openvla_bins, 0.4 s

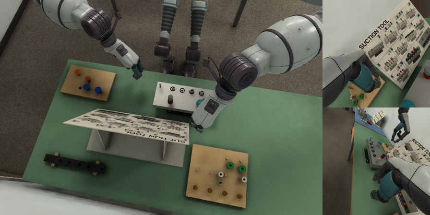R -129 -168 1003, 3 36 93, 73 63 -26, 32, tips 21 32 153, 34 84 155, 9 85 154. L 143 55 827, 4 37 93, 58 -76 28, 1, tips 21 -42 153, 25 -71 155, 9 -56 81. Base. Camera 1772, -3 -36 -93

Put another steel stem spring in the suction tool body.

128 128 128 128 128 128 69 128 128 128 128 128 128 128 128 128 111 71 151 129 140 159 0 129 129 129 128 128 128 128 128 128 128 128 128
